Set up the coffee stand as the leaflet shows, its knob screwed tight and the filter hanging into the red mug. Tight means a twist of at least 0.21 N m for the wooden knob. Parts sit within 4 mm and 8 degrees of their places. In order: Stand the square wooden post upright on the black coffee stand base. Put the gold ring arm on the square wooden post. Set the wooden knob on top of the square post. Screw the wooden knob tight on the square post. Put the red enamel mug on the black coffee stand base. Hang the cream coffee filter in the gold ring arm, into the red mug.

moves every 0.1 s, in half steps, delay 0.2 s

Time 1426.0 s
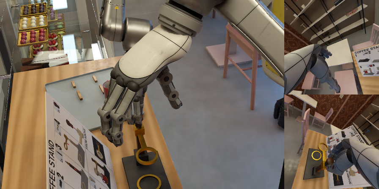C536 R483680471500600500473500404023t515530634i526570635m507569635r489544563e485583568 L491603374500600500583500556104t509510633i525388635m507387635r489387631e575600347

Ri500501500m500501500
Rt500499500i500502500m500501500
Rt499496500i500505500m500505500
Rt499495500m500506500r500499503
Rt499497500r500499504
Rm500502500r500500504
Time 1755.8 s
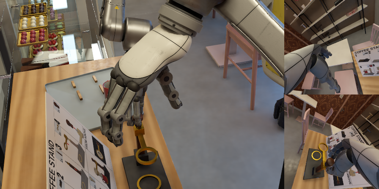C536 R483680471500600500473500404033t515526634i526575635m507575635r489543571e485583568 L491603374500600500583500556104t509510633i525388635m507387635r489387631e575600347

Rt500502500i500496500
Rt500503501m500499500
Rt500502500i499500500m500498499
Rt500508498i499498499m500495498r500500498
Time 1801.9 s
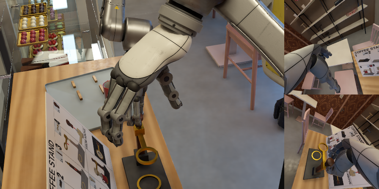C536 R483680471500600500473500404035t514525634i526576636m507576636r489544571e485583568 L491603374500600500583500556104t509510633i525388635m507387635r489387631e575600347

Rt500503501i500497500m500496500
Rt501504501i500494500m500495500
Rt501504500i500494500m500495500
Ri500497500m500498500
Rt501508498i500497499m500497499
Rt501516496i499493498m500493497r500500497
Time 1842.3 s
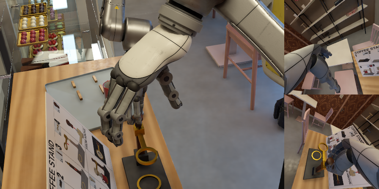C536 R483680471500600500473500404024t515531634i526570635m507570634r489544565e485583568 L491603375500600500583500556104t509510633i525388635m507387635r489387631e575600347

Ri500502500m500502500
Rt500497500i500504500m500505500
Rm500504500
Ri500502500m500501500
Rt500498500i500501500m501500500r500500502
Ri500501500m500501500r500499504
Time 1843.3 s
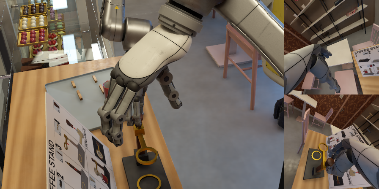C536 R483680471500600500473500404035t515526634i526576635m507576635r489543570e485583568 L491603375500600500583500556104t509510633i525388635m507387635r489387631e575600347

Rt501503500i500496500m500495500r500500501
Rt501504500i500495500
Rt501504500i500494500m500495500
Ri500496500m500496500
Rt500499500i500500499m500499500
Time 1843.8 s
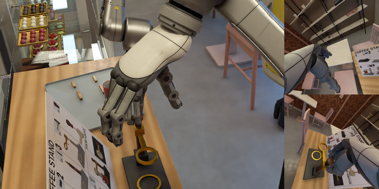C536 R483680471500600500473500404026t515529634i526571635m507571635r489543571e485583568 L491603375500600500583500556104t509510633i525388635m507387635r489387631e575600347

Rt500508498i499497499m500496498r500500499
Rt501517495i499493498m500493497r500500497
Rt502519494i499492498m500492496
Rt501518495i499492498m499492497r500500497
Rt501519494i499490497m499490496r500500497
Rt501520494r500500497
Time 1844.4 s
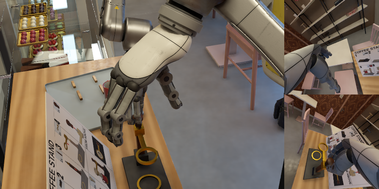C536 R483680471500600500473500404022t515531633i526569635m507570635r489543568e485583568 L491603375500600500583500556104t509510633i525388635m507387635r489387631e575600347

Rt501520494r500500497
Rt501520494r500501497
Rt501520494m500491497r500501497
Rt501510498i499495499m500495499r500500499
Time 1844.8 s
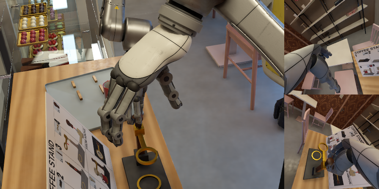C536 R483680471500600500473500404022t515531634i526568635m506569635r489543565e485583568 L491603374500600500583500556104t509510633i525388635m507387635r489387631e575600347

Rt500499500i500499500m500499500r500499502
Ri500501500m500501500
hold
Rt500500499i500501500m500501500
Ri500502500m500501500
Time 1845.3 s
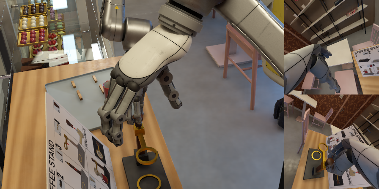C536 R483680471500600500473500404026t515529634i526570635m506571635r489543565e485583568 L491603374500600500583500556104t509510633i525388635m507387635r489387631e575600347

Rt499496500i500504500m500505500
Ri500504500m500505499
Ri500503500
Rt500499500i500502500m500502500r500500503
Ri500502500r500500504
Rr500500505
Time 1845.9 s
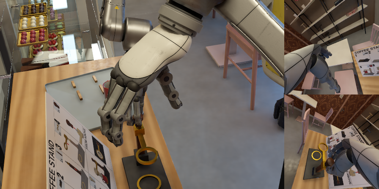C536 R483680471500600500473500404033t514525634i526574635m506575634r489543565e485583568 L491603374500600500583500556104t509510633i525388635m507387635r489387631e575600347

hold
hold
Rt500502500i499497500m500497500r500500501
Rt500503500i499496500m500496500
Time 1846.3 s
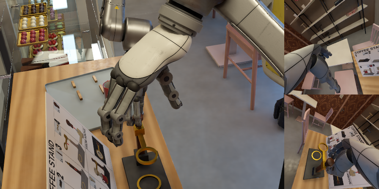C536 R483680471500600500473500404035t514525634i526576635m506576635r489543571e485583568 L491603374500600500583500556104t509510633i525388635m507387635r489387631e575600347

Ri500496500m500496500
Rt500503500i500496500m501496500
Ri500496500m501496500
Rt500502500
Ri500499500m500499500
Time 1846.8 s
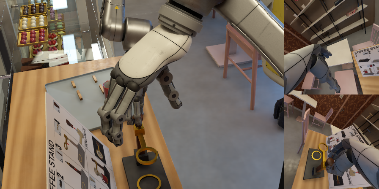C536 R483680471500600500473500404027t515528634i526571635m507572635r489543571e485583568 L491603374500600500583500556104t509510633i525388635m507387635r489387631e575600347

Rt501511498i499496499m499495498r500501498
Rt502520494i499491497m499491496r500500497
Rt502523493i499490497m499490496r500500497
Rt502523493i499488497m500489496r500500497
Rt501518495i498490497m500490497r500500497
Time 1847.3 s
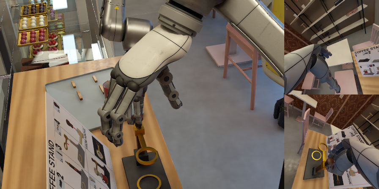C536 R483680471500600500473500404022t515531633i526569635m506569635r489543569e485583568 L491603375500600500583500556104t509510633i525388635m507387635r489387631e575600347

Rt501514496i498492498m500493498r500500497
Rt501513497i498493498r500500497
Rt500511497i499494498m500494498r500501497
Rt500506499i500497499m500497499r500500499
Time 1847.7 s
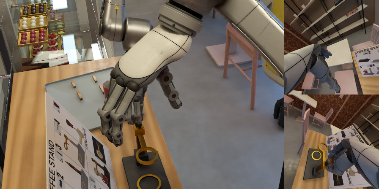C536 R483680471500600500473500404022t515531634i525568635m507569635r489544565e485583568 L491603374500600500583500556104t509510633i525388635m507387635r489387631e575600347

Rt500501500i501500500m501500500r500500502
Rt500500499i500501500m500501500
Rt500500499
Ri499501500m500501500
Rt500499500i500501500m500501500
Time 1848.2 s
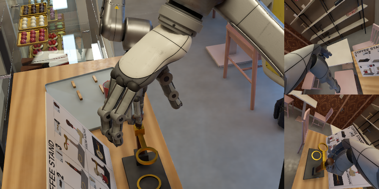C536 R483680471500600500473500404025t515529634i526570635m507570635r489544566e485583568 L491603374500600500583500556104t509510633i525388635m507387635r489387631e575600347

Rt499496500i500506500m500506500
Rt499494501i500506500m500507500r500500503
Rt499496501m500505500r500500504
Rt500499500r500500504
Rt500501500r500500503
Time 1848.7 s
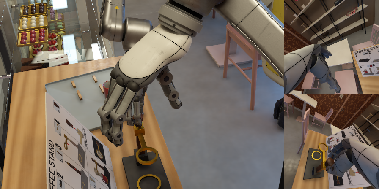C536 R483680471500600500473500404034t514525634i526575635m507575635r489544566e485583568 L491603374500600500583500556104t509510633i525388635m507387635r489387631e575600347

hold
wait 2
Rt501503500i500497500m500496500
Rt501505500i500495500m500495500
Ri500495500m500495500
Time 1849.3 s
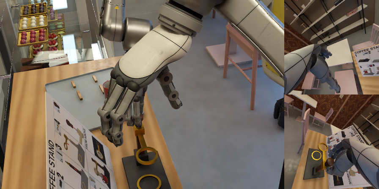C536 R483680471500600500473500404036t514525634i526576635m507577635r489544571e485583568 L491603374500600500583500556104t509510633i525388635m507387635r489387631e575600347

Rt501504500i500495500m500495500
Rt501504500m500496500
Rt500502499i500499499m500499499
Rt501511497i499496498m500496498r500500498
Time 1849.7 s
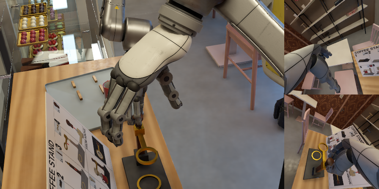C536 R483680471500600500473500404026t515529634i526570635m507571636r489544571e485583568 L491603375500600500583500556104t509510633i525388635m507387635r489387631e575600347

Rt502519494i499492497m499492496r500500497
Rt502522493i499490497m499490496r500500497
Rt502522493i499489497m499490496r500500497
Rt501521493r500500497
Rt501521493r500500497
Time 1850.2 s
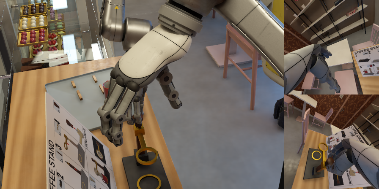C536 R483680471500600500473500404022t516532633i526569634m506569634r489544568e485583568 L491603375500600500583500556104t509510633i525388635m507387635r489387631e575600347

Rt501522493i498490497r500500497
Rt501511497i499495498m500495498r500500499
Rt500499500i500499500m500499500r500500502
Ri500501500m500501500
hold
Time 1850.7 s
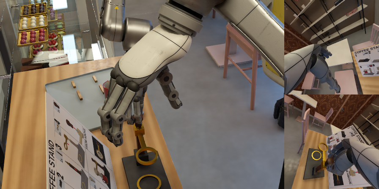C536 R483680471500600500473500404022t515531634i526569635m506569634r489544564e485583568 L491603375500600500583500556104t509510633i525388635m507387635r489387631e575600347

Rt500500499i500501500m500501500
Ri500501500m500502500
Rt500497500i500504500m500504500
hold
hold
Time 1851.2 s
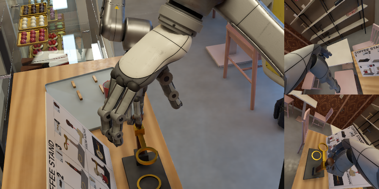C536 R483680471500600500473500404027t515529633i526571635m506571635r489544567e485583568 L491603374500600500583500556104t509510633i525388635m507387635r489387631e575600347

Ri500502500m500502500r500500502
Rt500499500r500500503
Ri500502501r500500503
Rt500499501m501501501r500500503
hold
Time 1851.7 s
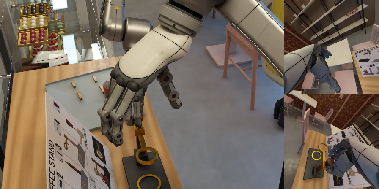C536 R483680471500600500473500404033t515526633i526575635m506575635r489544568e485583568 L491603374500600500583500556104t509510633i525388635m507387635r489387631e575600347

Rt500502501i499497500m500498501
Rt501505500i499494500m500495500
Rt501506500i500494500m500494500
Rt500502500i500499500m500499500
Rt501507498i500497499m500497499r500500499
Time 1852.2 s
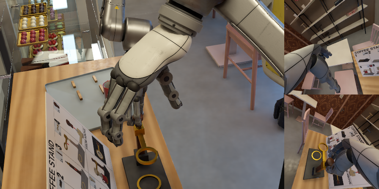C536 R483680471500600500473500404029t515528634i525572636m507573636r489544571e485583568 L491603374500600500583500556104t509510633i525388635m507387635r489387631e575600347

Rt501516496i499494498m500494497r500500497
Rt502523493i499489497m500490496
Rt502522493m499490496r500500497
Rt502522493i498489497m499489496r500500497
Rt502521493m499490496r500500497
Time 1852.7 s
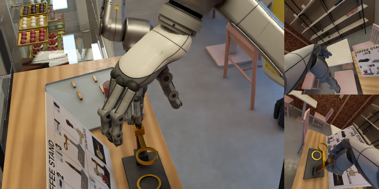C536 R483680471500600500473500404022t516532634i526569635m507570635r489544568e485583568 L491603375500600500583500556104t509510633i525388635m507387635r489387631e575600347

Rt501519494i498490497m500491497r500500497
Rt501518494i499491497m500492497r500501497
Rt501517495i499492498m500493498r500501497
Rt500509498i499496499m500496499r500500499
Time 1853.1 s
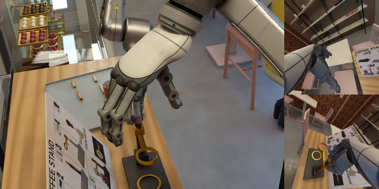C536 R483680471500600500473500404022t515532634i526569635m506570635r489544564e485583568 L491603375500600500583500556104t509510633i525388635m507387635r489387631e575600347

Rt500501500i499500500m499500500r500499502
Rt500499500i500501500m500501500
hold
Ri500501500m500501500
Rt500500499i500501500m500501500
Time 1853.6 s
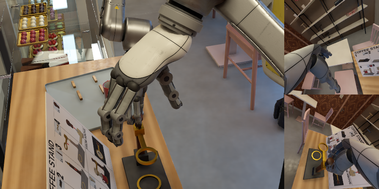C536 R483680471500600500473500404026t515529634i525571635m506571635r489544565e485583568 L491603374500600500583500556104t509510633i525388635m507387635r489387631e575600347

Rt499496500i500505500m500505500
Rt499495500i500505500r500500503
Rr500500504
Rr500500505
Ri500501500m501501500
hold
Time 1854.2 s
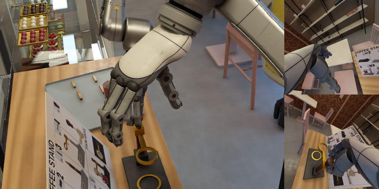C536 R483680471500600500473500404035t514525634i525576635m506576635r489544568e485583568 L491603374500600500583500556104t509510633i525388635m507387635r489387631e575600347

Rr500500501
hold
Rt501504500i500497500m500497500
Rt501505500i500495500m500495500
Rt501505500
Rt501504500i500495500m500495500
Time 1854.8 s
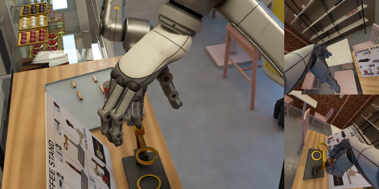C536 R483680471500600500473500404031t515527634i525574635m507574635r489544571e485583568 L491603374500600500583500556104t509510633i525388635m507387635r489387631e575600347

Rt501504500i500496500m500496500
Rt500505499i500498499m500498499
Rt501513496i499495498m499495497r500500497
Rt502519494i499493497m499492496
Rt501518494i499492498r500500497
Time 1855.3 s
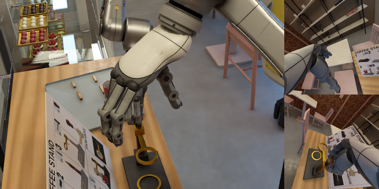C536 R483680471500600500473500404024t515530634i526570635m507571635r489544571e485583568 L491603375500600500583500556104t509510633i525388635m507387635r489387631e575600347

Rt501514496i499494499m500494498r500500497
Rt500513496r500500497
Rt500513496i499494498r500500497
Rt500513496r500501497
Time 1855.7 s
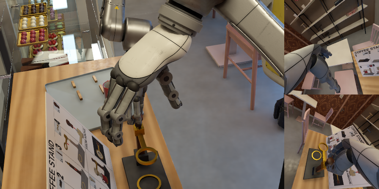C536 R483680471500600500473500404022t516532634i526570635m506570634r489544567e485583568 L491603375500600500583500556104t509510633i525388635m507387635r489387631e575600347

Rt500507498i500497499m500497499r500500499
Rt500501500i500500501m500501500r500500502
Rt500499500i500501500
Ri500501500m500501500
Ri500501500m500501500
Rt500499500i500502500m500502500
Rt500497500i500504500m500504500
Rt499497500m500503500
Ri500503500
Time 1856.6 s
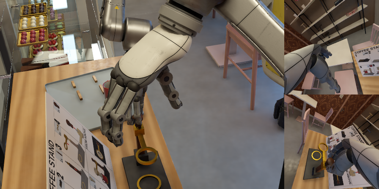C536 R483680471500600500473500404028t515529634i526572635m506573635r489544566e485583568 L491603374500600500583500556104t509510633i525388635m507387635r489387631e575600347

Ri500502500m500501500r500500502
Rt500499500r500500504
Rt500499500
Ri500501500m500501500r500500503
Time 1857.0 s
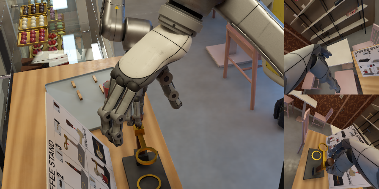C536 R483680471500600500473500404033t515526634i526576635m506575635r489544568e485583568 L491603374500600500583500556104t509510633i525388635m507387635r489387631e575600347

hold
Rt500503500i500497500m500498500
Rt501504500i500496500m500496500
Ri500496500
Rt500503500i500496500m500496500
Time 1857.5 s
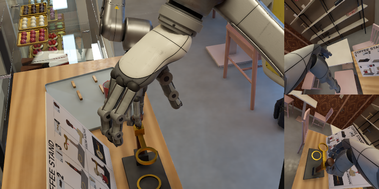C536 R483680471500600500473500404031t515528634i526574635m506574635r489544571e485583568 L491603374500600500583500556104t509510633i525388635m507387635r489387631e575600347

Rt500503500i500496500m500496500
Rt500499500i500501500m500501500
Rt500507498i499498499m500498499r500500499
Rt501517495i499494498m500494497r500500497
Rt502523493i498490497m500490496
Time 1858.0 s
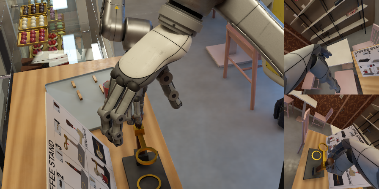C536 R483680471500600500473500404026t515529634i526571635m506572635r489544571e485583568 L491603375500600500583500556104t509510633i525388635m507387635r489387631e575600347

Rt502521494r500500497
Rt501514496i499493498m500493498r500500497
Rt500513496r500500497
Rt500513496r500500497
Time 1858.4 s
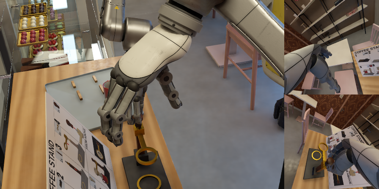C536 R483680471500600500473500404022t516532633i525570635m507570634r489544567e485583568 L491603375500600500583500556104t509510633i525388635m507387635r489387631e575600347

Rt500514496r500501497
Rt501514496i499494499m500494498r500501497
Rt500507498i500497499m500497499r500500499
Rt500500499i500500499m500499500r500499502
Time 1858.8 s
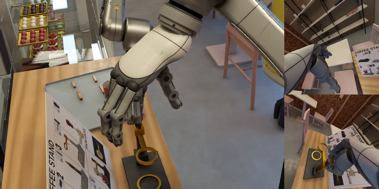C536 R483680471500600500473500404022t516532633i525570635m507570634r489545563e485583568 L491603375500600500583500556104t509510633i525388635m507387635r489387631e575600347

Rt500499500i500501500m500501500
hold
Rt500500501i500501500m500502500
Rt500499500i500502500
Rt500498500i500503500m500503500
Rt500498499
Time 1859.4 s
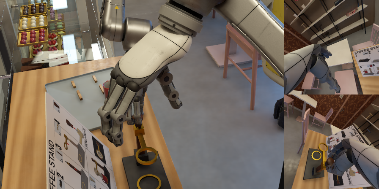C536 R483680471500600500473500404028t515529634i526572634m507572635r489544565e485583568 L491603374500600500583500556104t509510633i525388635m507387635r489387631e575600347

Rt500498500r500500501
Rt500498500i500502500m500502500r500500503
Rr500500504
Ri500502501r500500504
Rt500499501m500501501r500500503
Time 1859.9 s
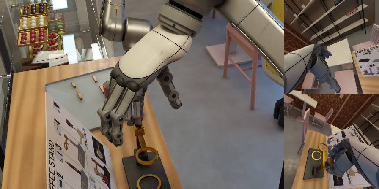C536 R483680471500600500473500404033t515526634i526575635m507576635r489544568e485583568 L491603374500600500583500556104t509510633i525388635m507387635r489387631e575600347

hold
Rt500502501i500497500m500498501r500500501
Rt501505500i500494500m500495500
Rt501506500m500494500
Rt501505500i500495500m500494500
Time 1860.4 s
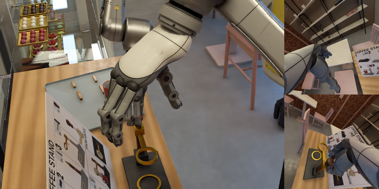C536 R483680471500600500473500404033t515526635i526575636m507575636r489544571e485583568 L491603374500600500583500556104t509510633i525388635m507387635r489387631e575600347

Rt501506499i500497499m500497499
Rt501515496i499494498m500494497r500500497
Rt502521493i499492497m500492496
Rt501517495i499493498m500493497r500500497
Rt501516495i499492498m499492497r500500497
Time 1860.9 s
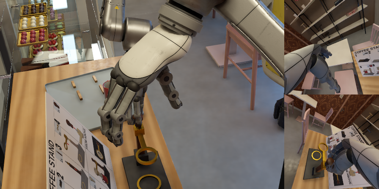C536 R483680471500600500473500404023t515531634i526569635m507571635r489544570e485583568 L491603375500600500583500556104t509510633i525388635m507387635r489387631e575600347

Rt501516495r500500497
Rt501516495r500500497
Rt500508498i499496499m500496499r500500499
Rt500501500i500501500m501500500r500500502
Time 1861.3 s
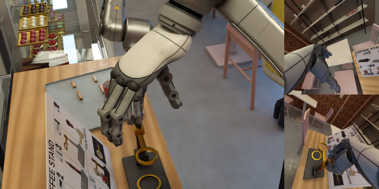C536 R483680471500600500473500404022t515532634i526569635m506570635r489544566e485583568 L491603375500600500583500556104t509510633i525388635m507387635r489387631e575600347

Rt500499500m501501500
Ri500501500m500501500
Ri500501500m500501500
Rt500500499i500502500m500502500
Rt499496500i500505500m500506500
Rt499495500i500505500m500505500r500500502
Rm500503500r500500503
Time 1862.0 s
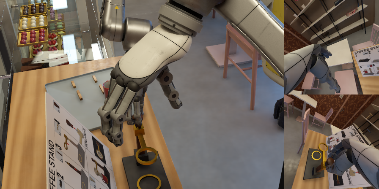C536 R483680471500600500473500404029t515528634i526573635m507574635r489544567e485583568 L491603374500600500583500556104t509510633i525388635m507387635r489387631e575600347

Rr500500503
Rr500500502
hold
Rr500500501
hold
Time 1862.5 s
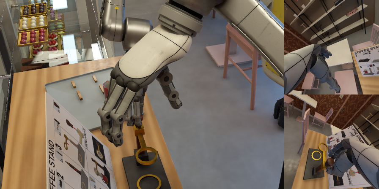C536 R483680471500600500473500404036t514524634i526576635m507577635r489544571e485583568 L491603374500600500583500556104t509510633i525388635m507387635r489387631e575600347

Rt501504500i500497500m500496500
Rt501505500i500495500m500495500
Rm500495500
Rt501504500i500495500m500495500
Rt501504500
Rt500504499i499498499m500498499
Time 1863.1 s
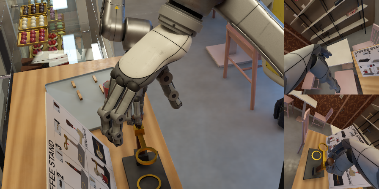C536 R483680471500600500473500404027t515529634i526571635m507572635r489544571e485583568 L491603375500600500583500556104t509510633i525388635m507387635r489387631e575600347

Rt501511497i499496499m500495498r500500497
Rt501518494i498493497m500492496
Rt501518495i499492498r500500497
Rt501513496i499494498m499493497r500500497
Rt500513496r500500497
